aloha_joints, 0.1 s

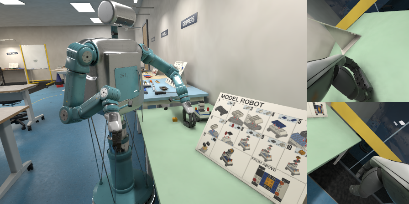R joints -9 12 0 137 -16 -96 45, 345 -328 102, 0 0 -100, 71 -70 0, 15, tips 15 26 124, 15 68 125, 7 44 74. L joints 41 55 -72 107 33 -38 30, 430 204 18, 0 0 -100, -83 56 0, 62, tips 15 -6 125, 23 -84 126, 6 -82 126. Torso joints 331. Base. Camera 825 -777 458, -54 80 -27, 84 55 -4
[0.714, 0.952, -1.256, 1.867, 0.580, -0.671, 0.528, 0.65, 0.015, -0.006, 0.125, 0.023, -0.084, 0.126, 0.006, -0.082, 0.126, -0.160, 0.218, -0.003, 2.391, -0.279, -1.678, 0.790, 0.15, 0.015, 0.026, 0.124, 0.015, 0.068, 0.125, 0.007, 0.044, 0.074, 0.331, 0.000, 0.000, 0.000]

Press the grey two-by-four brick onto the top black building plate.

[0.716, 0.955, -1.255, 1.874, 0.582, -0.676, 0.529, 0.63, 0.015, -0.005, 0.125, 0.023, -0.079, 0.126, 0.006, -0.082, 0.125, -0.160, 0.218, -0.003, 2.391, -0.279, -1.678, 0.790, 0.15, 0.015, 0.026, 0.124, 0.015, 0.068, 0.125, 0.007, 0.044, 0.074, 0.331, 0.000, 0.000, 0.000]
